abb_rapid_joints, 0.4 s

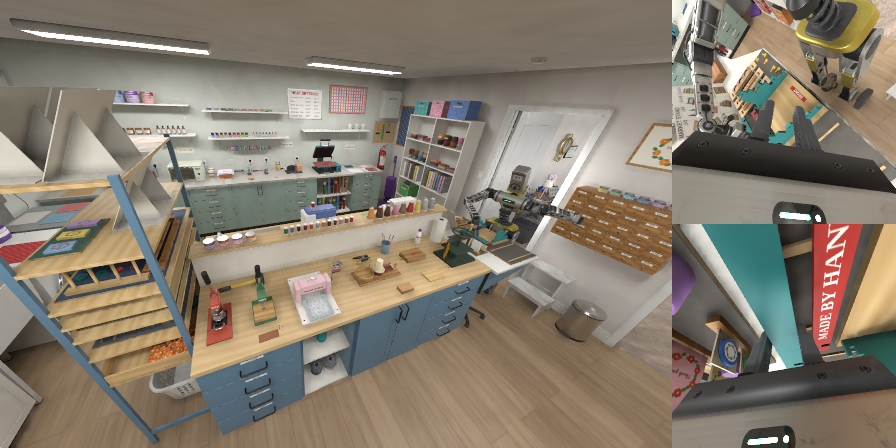R joints 77 15 -88 62 -86 62 -37, 556 6 54, 7 42 -91, -99 16 0, 35. L joints 128 83 -107 116 -29 89 56, 284 224 330, -24 -72 -65, -34 69 -64, 28. Torso joints 475. Base. Camera 2803 784 1199, -50 -71 -49, -84 55 5
T_ROB_R: MoveAbsJ [76.8,14.7,-87.8,62.0,-85.7,62.4,-37.4], vmax, fine, tool0;
T_ROB_R: g_MoveTo 34.9;
T_ROB_L: MoveAbsJ [128.1,83.1,-106.9,116.5,-29.4,88.8,55.9], vmax, fine, tool0;
T_ROB_L: g_MoveTo 27.7;
Set_torso [475.4];
Set_base [0.0,0.0,0.0];

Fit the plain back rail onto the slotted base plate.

T_ROB_R: MoveAbsJ [83.8,20.9,-88.6,76.8,-87.7,61.4,-41.5], vmax, fine, tool0;
T_ROB_R: g_MoveTo 0.4;
T_ROB_L: MoveAbsJ [126.3,65.3,-109.8,104.6,-26.1,83.0,36.7], vmax, fine, tool0;
Set_torso [474.4];
